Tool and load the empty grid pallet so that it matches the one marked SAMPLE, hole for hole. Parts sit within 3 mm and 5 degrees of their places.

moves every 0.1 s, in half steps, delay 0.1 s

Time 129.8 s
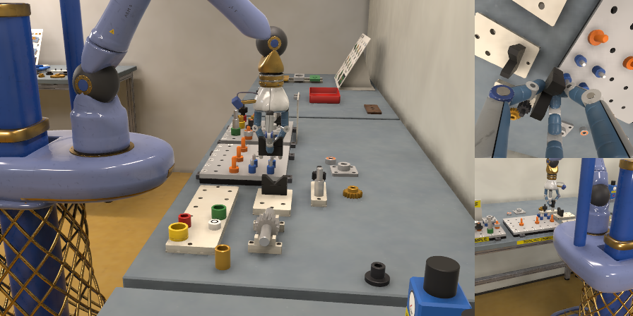C517 R519589558501600499514501599008t500478646i506505644m495504645e455476550

R504502569
R504500569
R504500569
R504500569
R504500569
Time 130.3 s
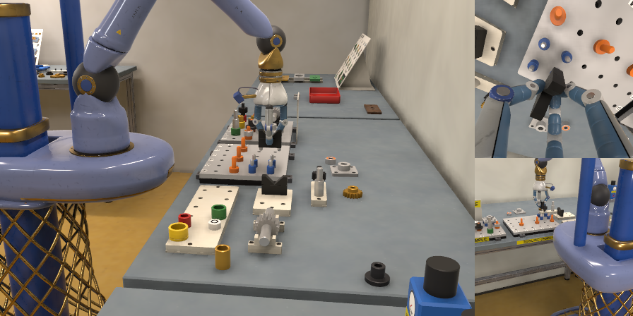C517 R520589577501600499514501599008t500478646i506505644m495504645e458477557

R505498568
R505498568
R502500568
R502502568
R505500565
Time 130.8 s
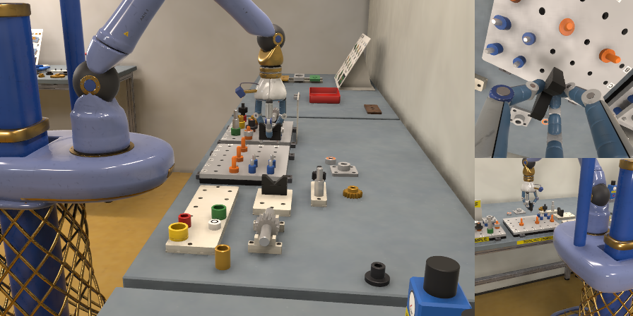C517 R521589596501600499514501599008t500478646i506505644m495504645e462479564

R504498562
R501498557
R499498556
R501500554m521486483
R500502551
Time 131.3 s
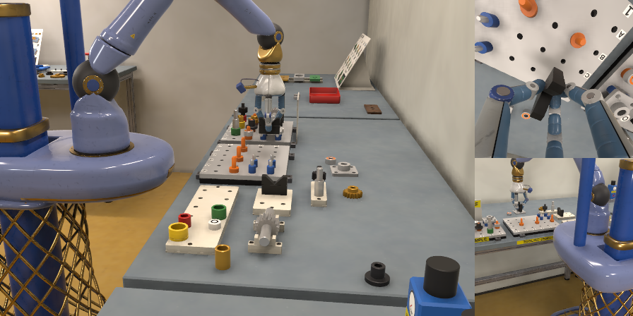C517 R522589612501600499514501599008t500478646i506505644m495504645e465482571

R500502551
R502504545
R501516531
R501526518
R501528508
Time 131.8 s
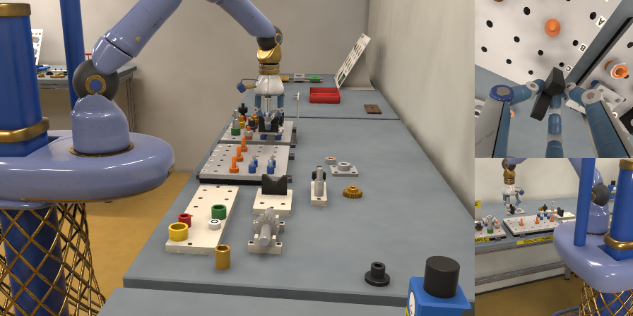C517 R522592623500600499514501599008t500478646i506505644m496505645e468486578

R500526503
R500524500
R500518500
R500508500
hold
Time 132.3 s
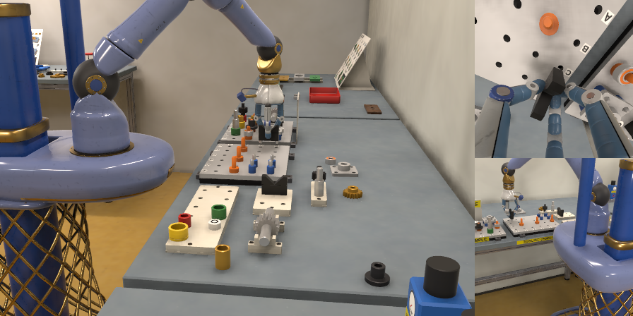C517 R522598624501600499514501599008t500478646i506505644m496505645e471489580

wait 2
R502502501
R502502501497500500500
R502504504
R501506506496502502500
R501508506
